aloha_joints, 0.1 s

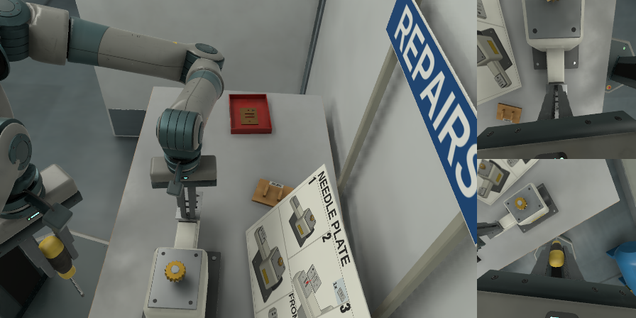R joints 98 36 -74 136 -71 100 -53, 397 -139 291, 0 0 -100, -42 -91 0, 29. L joints 68 30 -68 118 77 -108 13, 511 109 124, 0 0 -100, -94 -35 0, 8. Torso joints 670. Base. Camera 724 -343 870, -15 64 -75, 96 27 4
[1.181, 0.518, -1.188, 2.057, 1.344, -1.880, 0.224, 0.06, 1.713, 0.635, -1.292, 2.367, -1.232, 1.738, -0.927, 0.23, 0.670, 0.000, 0.000, 0.000]

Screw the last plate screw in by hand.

[1.208, 0.527, -1.222, 2.055, 1.359, -1.851, -0.198, 0.04, 1.713, 0.635, -1.292, 2.367, -1.231, 1.739, -0.927, 0.00, 0.670, 0.000, 0.000, 0.000]
